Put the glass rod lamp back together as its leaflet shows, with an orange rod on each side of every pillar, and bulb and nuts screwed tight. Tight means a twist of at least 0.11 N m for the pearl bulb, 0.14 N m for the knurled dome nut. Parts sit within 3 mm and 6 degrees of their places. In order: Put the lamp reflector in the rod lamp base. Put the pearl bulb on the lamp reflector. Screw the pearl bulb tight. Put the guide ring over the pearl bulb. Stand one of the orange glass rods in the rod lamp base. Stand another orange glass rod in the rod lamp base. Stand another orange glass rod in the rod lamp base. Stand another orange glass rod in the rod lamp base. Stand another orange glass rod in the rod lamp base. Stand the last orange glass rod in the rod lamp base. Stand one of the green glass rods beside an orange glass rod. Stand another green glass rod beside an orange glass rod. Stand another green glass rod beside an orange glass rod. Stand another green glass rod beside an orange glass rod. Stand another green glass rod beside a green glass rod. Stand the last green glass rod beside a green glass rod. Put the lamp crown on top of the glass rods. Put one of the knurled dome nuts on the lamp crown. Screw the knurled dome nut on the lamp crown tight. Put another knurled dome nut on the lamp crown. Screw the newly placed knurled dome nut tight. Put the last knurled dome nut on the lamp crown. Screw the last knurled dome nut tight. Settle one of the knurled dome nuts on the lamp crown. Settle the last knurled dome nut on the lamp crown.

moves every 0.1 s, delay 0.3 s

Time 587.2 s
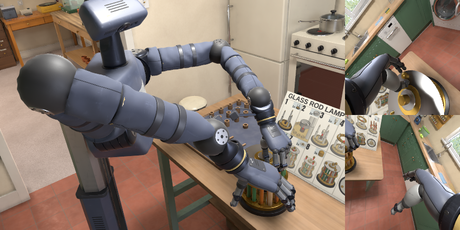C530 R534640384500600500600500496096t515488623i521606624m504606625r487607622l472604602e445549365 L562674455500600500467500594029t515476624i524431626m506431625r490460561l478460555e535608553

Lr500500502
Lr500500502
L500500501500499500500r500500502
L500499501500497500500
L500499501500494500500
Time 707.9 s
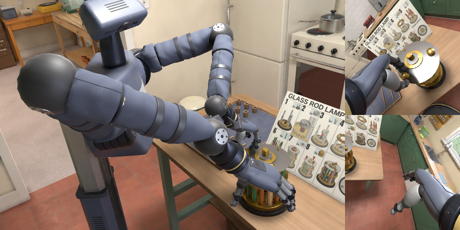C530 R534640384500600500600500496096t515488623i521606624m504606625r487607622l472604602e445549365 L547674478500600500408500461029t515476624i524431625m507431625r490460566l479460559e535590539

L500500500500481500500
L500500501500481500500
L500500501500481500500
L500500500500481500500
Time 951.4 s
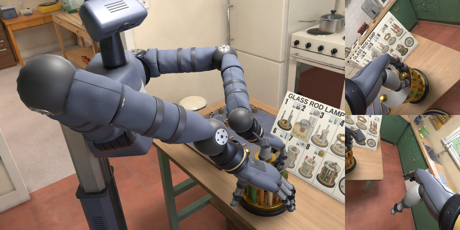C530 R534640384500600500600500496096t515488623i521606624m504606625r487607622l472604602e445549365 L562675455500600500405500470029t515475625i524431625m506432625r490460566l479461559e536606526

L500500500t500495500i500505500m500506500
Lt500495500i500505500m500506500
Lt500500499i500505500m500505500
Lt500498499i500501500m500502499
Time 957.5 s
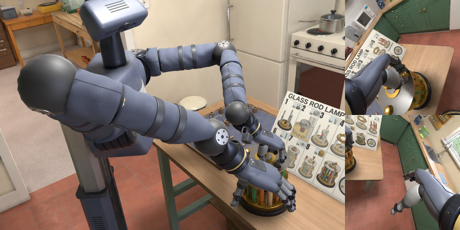C530 R534640384500600500600500496096t515488623i521606624m504606625r487607622l472604602e445549365 L561675455501600500401501511011t515466624i524439625m506441625r490457556l478458551e537605536

hold
hold
L499497498499502500500
L499497498499505500500
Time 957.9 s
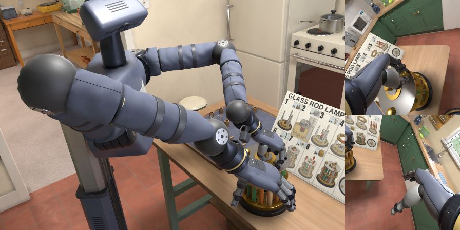C530 R534640384500600500600500496096t515488623i521606624m504606625r487607622l472604602e445549365 L561675455500600501402500518011t517466624i526440625m506441625r490457556l478458551e537604538

L499498498499507500500
L499498498500507500500
L499498498500506500500
L499497498499505501500
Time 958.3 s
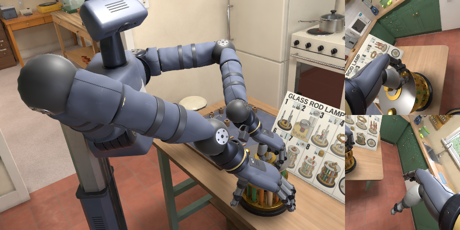C530 R534640384500600500600500496096t515488623i521606624m504606625r487607622l472604602e445549365 L561675455500600500403500522011t517466624i526440625m506441625r490457556l478458551e537604538

L499497498499504501500
Lt496469486m500513493
hold
hold
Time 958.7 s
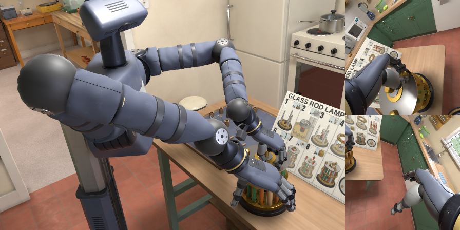C530 R534640384500600500600500496096t515488623i521606624m504606625r487607622l472604602e445549365 L561675455500600500405500530010t518466624i526440625m506441625r490457556l478458551e537604541

L499498498500502500500
L499498498500504500500
L499497498499507500500
L499497498499508501500
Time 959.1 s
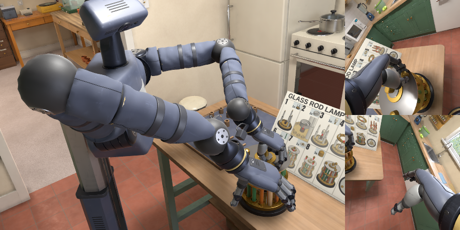C530 R534640384500600500600500496096t515488623i521606624m504606625r487607622l472604602e445549365 L561675455500600501405500531011t518466624i526440625m506441625r490457556l478458551e536604541

L498497498499507501500
L498497498500505500500
L498497498500503500500
hold
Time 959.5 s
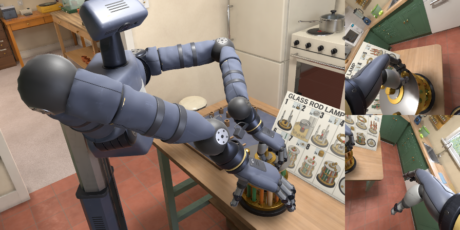C530 R534640384500600500600500496096t515488623i521606624m504606625r487607622l472604602e445549365 L561675455500600500408500539011t518466624i526440625m506441625r490457556l478458551e536604543

Lt495469485
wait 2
L498497498499503501500
L498498498499505501500
L498498498499507500500
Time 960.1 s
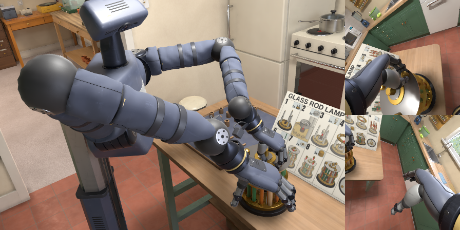C530 R534640384500600500600500496096t515488623i521606624m504606625r487607622l472604602e445549365 L561675455501600501409500541011t518466624i526440625m506441625r490457556l478458551e536603543

L498498498500508500500
L498498498500507501500
L498498498499505501500
Lt494469485i495518492
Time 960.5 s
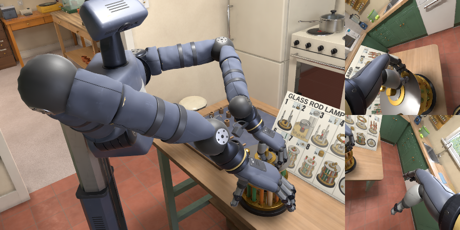C530 R534640384500600500600500496096t515488623i521606624m504606625r487607622l472604602e445549365 L562675455501600500411500546011t518466624i526440625m506441625r490457556l478458551e536603544

hold
hold
L498498498500504501500
L498498498500506501500
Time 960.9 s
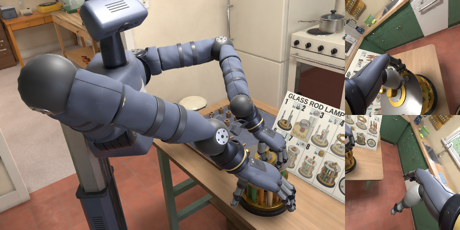C530 R534640384500600500600500496096t515488623i521606624m504606625r487607622l472604602e445549365 L562675455501600500414501551011t518466624i526440625m506441625r490457556l478458551e536603546

L498498498499507501500
L498498498499507500500
L497498498500507500500
L497498498500506501500t493469485i494519492m499512494
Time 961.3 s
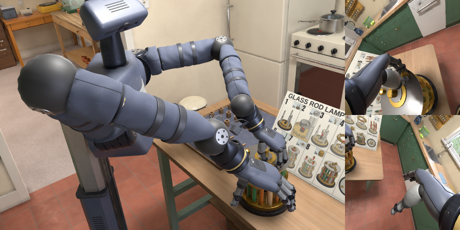C530 R534640384500600500600500496096t515488623i521606624m504606625r487607622l472604602e445549365 L562675455500600500417500555011t518466624i526440625m506441625r490457556l478458551e536603547

hold
hold
Lm501514493
hold
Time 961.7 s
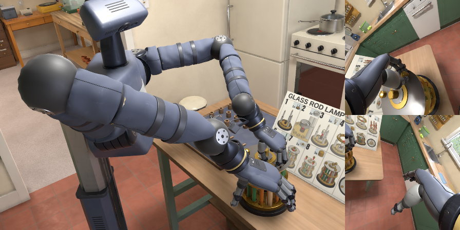C530 R535640384500600500600500496096t515488623i521606624m504606625r487607622l472604602e445549365 L562675455501600501421500561011t518466624i525440625m506441625r490457556l478458551e536603548

hold
L498498499t493470485m500513493
hold
L498498499500503501500
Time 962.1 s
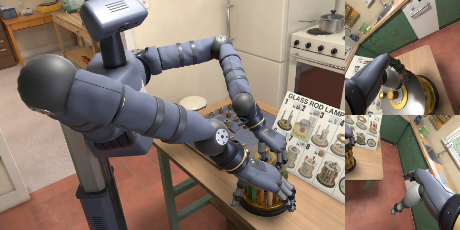C530 R534640384500600500600500496096t515488623i521606624m504606625r487607622l472604602e445549365 L562675455501600500421500562011t517466624i522439625m506441625r490457556l478458551e536603548

L498498500500505501500
L499498500499507501500
L499498499499507501500t492470486m501514493
L498498499500506501500
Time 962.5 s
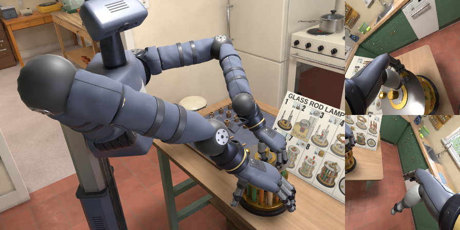C530 R534640384500600500600500496096t515488623i521606624m504606625r487607622l472604602e445549365 L561675455501600500423500564011t516466624i522439625m504441625r490457556l478458551e536603548

L498498499500506500500
hold
hold
L498498499500501501500
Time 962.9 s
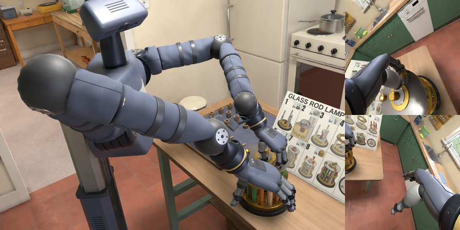C530 R534640384500600500600500496096t515488623i521606624m504606625r487607622l472604602e445549365 L561675455501600500428500570011t515466624i522439625m505442625r490457556l478458551e536602549

hold
hold
L498498499500503501500
L497498499500505501500
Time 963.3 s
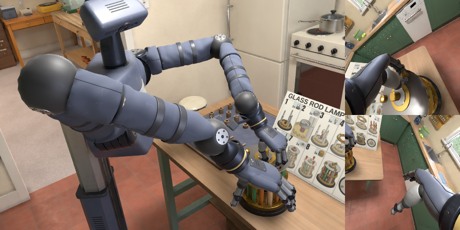C530 R534640384500600500600500496096t515488623i521606624m504606625r487607622l472604602e445549365 L562675455501600500430501571011t514467624i522438625m505442625r490457556l478458551e535602549

L498498499500507500500
L498498499500508500500
L498498499500507500500
L496498500500505501500t515476489i499517494m500512493
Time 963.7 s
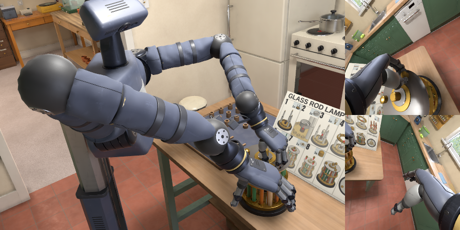C530 R535640384500600500600500496096t515488623i521606624m504606625r487607622l472604602e445549365 L562675455500600500433500574011t514467624i522438625m505442625r490457556l478458551e535602550

Li499517494m499514493
hold
Lt514486494
Lt514485494i497517493m500517492
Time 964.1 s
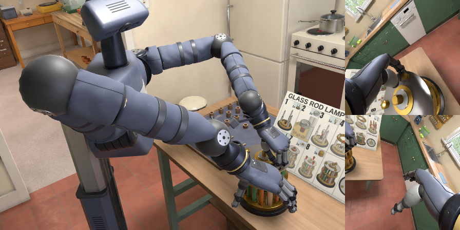C530 R535641383500600500600500496096t515488623i521606624m504606625r487607622l472604602e445549365 L562675454501600500439500579000t502448616i521443624m507444624r490457556l478458551e535602550

Lm500517491
hold
Lt513485494
L495499503t510496499i498510496m496511494r500501502l500501501
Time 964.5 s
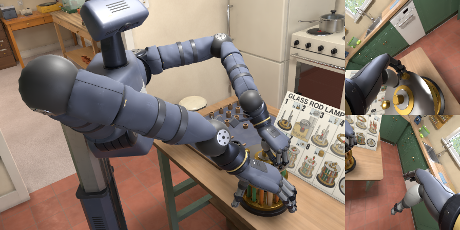C530 R535641383500600500600500496096t515488623i521606624m504606625r487607622l472604602e445549365 L563675454500600500439500579000t503447616i523443625m505443625r490457556l478458551e535601550

L496498503t505516505i500496499m497497498r500502506l501501503
Lt506529507i501485500m498488499r500502509l501502507
Lt506530507i501485500m500487500l501501505
Lt508532506i501487500m499488501
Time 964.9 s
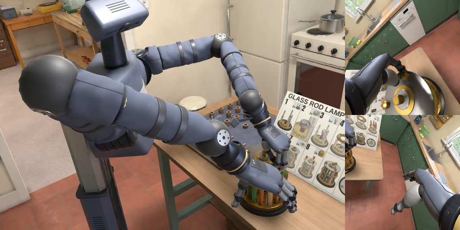C530 R535641383500600500600500496096t515488623i521606624m504606625r487607622l472604602e445549365 L563674454500600500439500579000t505447617i523443625m508443626r490458557l478459551e535601550

Lt511524503i500495500m499494501r500500502l500500502
Lt506508501i500499500
R500500499 L501501500t502499500
Lt499494500l500500501
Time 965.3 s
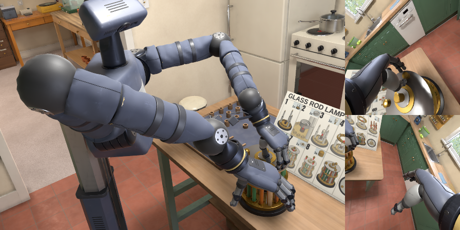C530 R534640384500600500600500496096t515488623i521606624m504606625r487607622l472604602e445549365 L562674455500600500439500579035t511478624i524428625m507429625r490459565l479460557e535601551

hold
Ll500501501
R500500501
hold
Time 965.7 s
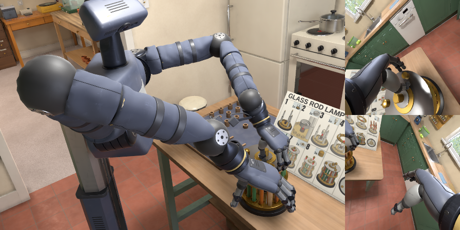C530 R534640384500600500600500496096t515488623i521606624m504606625r487607622l472604602e445549365 L562674455500600500439500579038t515480624i524427625m506428625r490460566l479460559e535601550

hold
hold
Re504495499 L499493501t500497500i500503500m500503500
L498487500500499500500t500496500i500502500m500502500
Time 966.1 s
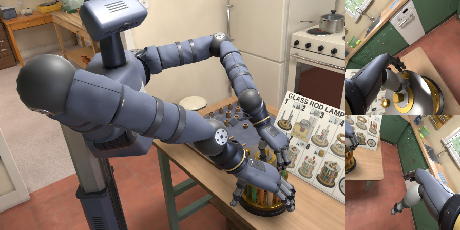C530 R534640384500600500600500496096t515488623i521606624m504606625r487607622l472604602e445549365 L562674455500600500439500579036t515479624i524427625m506428625r490460566l478461560e535601550

R500500500 L499482500500497500500t500497500i500503500m500502500
L500480501500496500500t500496500m500502500
L502478503500495500500t501492498i499504499m500505498r500500498l501499498
L502482505500494500500t500501500i500501500m500501500r500500501l501500500
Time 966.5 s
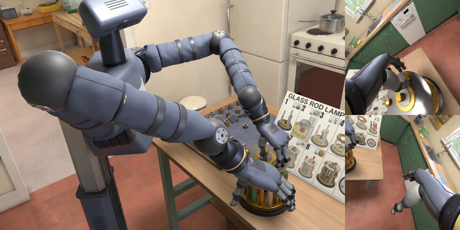C530 R534640384500600500600500496096t515488623i521606624m504606625r487607622l472604602e446548365 L561670455500600500438500578031t515476624i524430625m506430625r490460566l478461560e535598551

L503489507500493500500t500502500m500499500
L505495509500491500500i500498501
L506499512500489500500
L508499514500487500500
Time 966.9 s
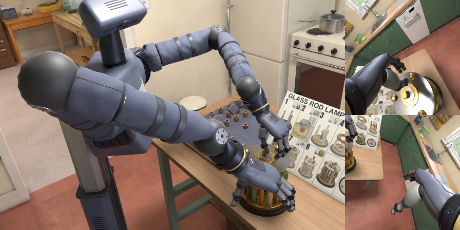C530 R534640384500600500600500496096t515488623i521606624m504606625r487607622l472604602e446548365 L562662457500600500431500572027t515474624i524432625m506432625r490460566l479461559e534593552

L509499515500486500500
L509498516500485500500
L509499517500484500500
L509499517500484500500
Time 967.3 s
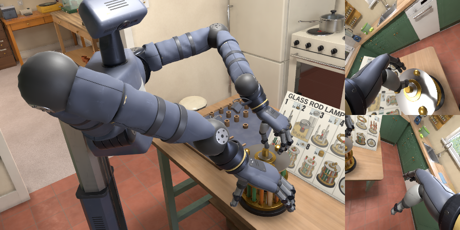C530 R534640384500600500600500496096t515488623i521606624m504606625r487607622l472604602e446548365 L566661463500600500418500558030t515475624i523430626m506431625r490460566l479461560e534593555

L509500516501485500500
L509500516501485500500
L509500516500485500500
L508500515500486500500
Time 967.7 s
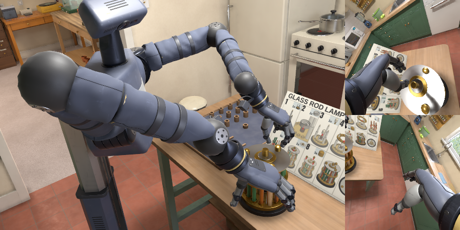C530 R534640384500600500600500496096t515488623i521606624m504606625r487607622l472604602e446548365 L569661469500600499408500540030t515475624i523430626m506431625r490460566l479461560e533593557

L506501513500489500500
L505502511500491500500
L504507509501491500500
L504513506501492500500
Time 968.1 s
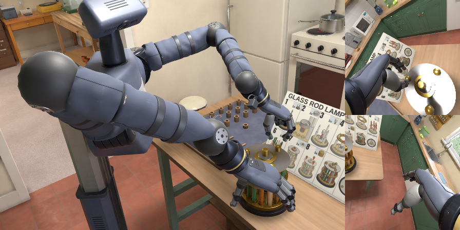C530 R534640384500600500600500496096t515488623i521606624m504606625r487607622l472604602e446548365 L572661476500600500402500519030t515475624i523430626m506431625r490460566l479461560e533593558

L502516502500495500500
L501517500500496500500
L500517500500497500500
L499516501500498500500
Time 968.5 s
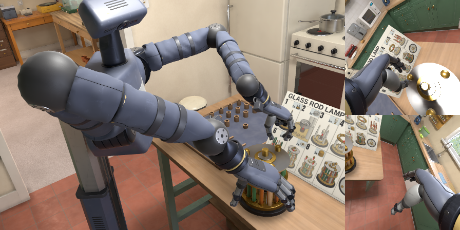C530 R534640384500600500600500496096t515488623i521606624m504606625r487607622l472604602e446548365 L574666480500600500400500506030t515475624i523430626m506431625r490460566l479461560e533595558

L498514501500498500500
L499511501500498500500
L500507501
hold
